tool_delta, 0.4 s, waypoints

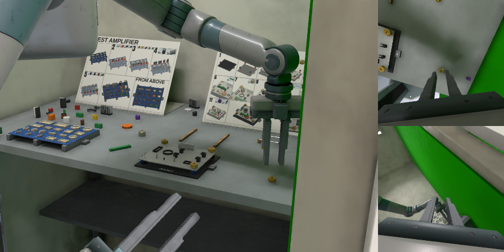R -8 343 619, 64 -46 61, 69 69 -21, 30. L 223 448 1084, 0 100 0, 100 0 3, 28. Base. Camera 512, 0 31 95, 100 -1 0

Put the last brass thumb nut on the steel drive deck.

R500500500 L499499548500500499500 B500500500
